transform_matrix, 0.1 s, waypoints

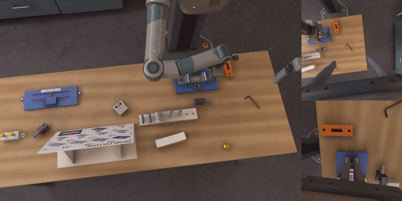R 456 5 50, 0 -1 -100, 99 -13 0, 12. L 644 250 376, 0 0 -100, 0 100 0, 128. Base. Camera 1017 -410 1413, -32 4 -95, 12 99 0
right matrix: 0.130 0.992 0.002 0.456 0.991 -0.130 -0.013 0.005 -0.012 0.003 -1.000 0.050; gripper: 0.012
left matrix: -1.000 0.000 -0.002 0.644 0.000 1.000 0.000 0.250 0.002 0.000 -1.000 0.376; gripper: 0.128
base: 0.000 0.000 0.000

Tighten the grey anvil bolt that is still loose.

right matrix: 0.357 0.934 0.006 0.455 0.934 -0.357 -0.011 0.006 -0.008 0.009 -1.000 0.050; gripper: 0.027
left matrix: -1.000 0.000 -0.001 0.644 0.000 1.000 0.001 0.250 0.001 0.001 -1.000 0.376
base: 0.000 0.000 -0.001
